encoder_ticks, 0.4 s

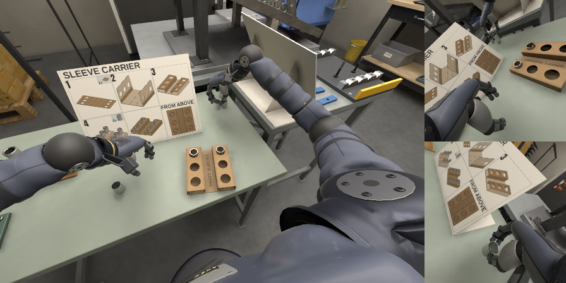R joints 46 50 -28 91 65 -76 -7, 606 -328 104, 1 -1 -100, 89 45 0, 22, tips 15 29 124, 24 66 125, 6 65 125, -10 43 56, -22 42 51. L joints 76 37 -84 119 56 -64 40, 465 16 87, 0 -1 -100, -69 72 -1, 48, tips 15 -15 124, 24 -78 126, 6 -78 125, -10 -40 65, -22 -39 59. Torso joints 678. Base. Camera 117 -37 535, 56 -30 -77, -48 -88 0
2569,2613,1729,3083,2785,1184,1973,22,15,29,124,24,66,125,6,65,125,-10,43,56,-22,42,51,2915,2468,1098,3407,2690,1325,2505,48,15,-15,124,24,-78,126,6,-78,125,-10,-40,65,-22,-39,59,678,0,0,2048

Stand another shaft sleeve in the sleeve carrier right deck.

2459,2731,1780,3262,2953,1188,1884,7,16,44,120,23,58,123,6,57,122,-10,42,57,-21,42,51,2902,2618,1098,3474,2671,1336,2538,48,15,-15,124,24,-78,125,6,-78,125,-10,-40,66,-21,-39,60,677,0,0,2048
